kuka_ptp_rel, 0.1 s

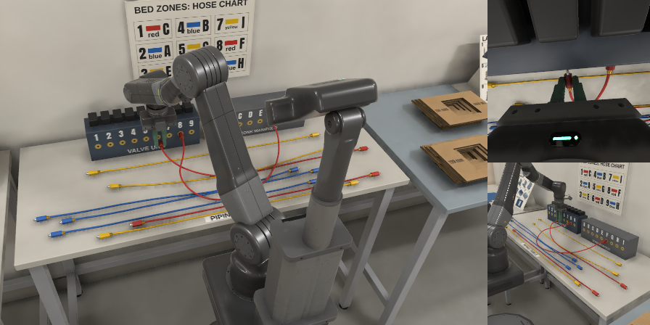R joints -24 40 75 0 65 24, 585 161 71, -1 0 -100, 0 -100 0, 15. Torso joints 405. Base. Camera -611 331 1006, 71 -28 -65, -33 -94 6

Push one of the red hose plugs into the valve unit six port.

PTP_REL {A1 0.03, A2 0.09, A3 -0.11, A4 0.00, A5 0.02, A6 -0.02}
GRIP(0.0)
